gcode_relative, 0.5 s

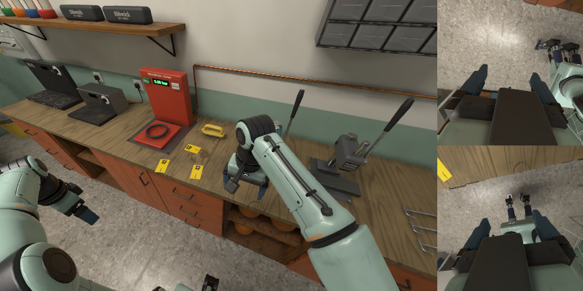R 292 56 252, 0 0 -100, 0 -100 0, 94. L 55 526 164, 0 0 -100, 0 -100 0, 94. Camera 32 31 680, 66 27 -70, 38 -93 0

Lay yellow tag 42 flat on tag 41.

T1 G91 G1 X2.8 Y-0.2 Z48.9 A0.2 B-0.4 C0.0 S94.0
T2 G91 G1 X4.0 Y0.1 Z46.7 A0.1 B-0.4 C0.0 S94.0
